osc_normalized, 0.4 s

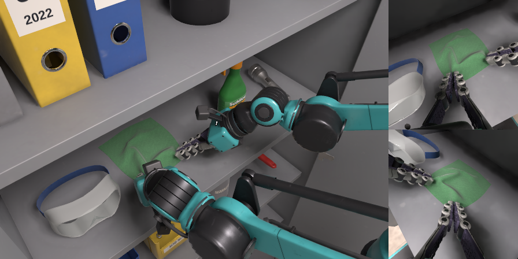R 530 84 1129, 54 46 -71, 64 -77 -1, 2. L 525 197 1127, 69 -17 -70, -24 -97 0, 5. Camera 99 406 1773, 53 -44 -72, -64 -77 0

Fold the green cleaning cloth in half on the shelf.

[0.000, 0.000, 0.000, 0.000, 0.000, 0.000, 0.94, -0.001, -0.005, 0.008, -0.007, 0.014, 0.005, 1.00]
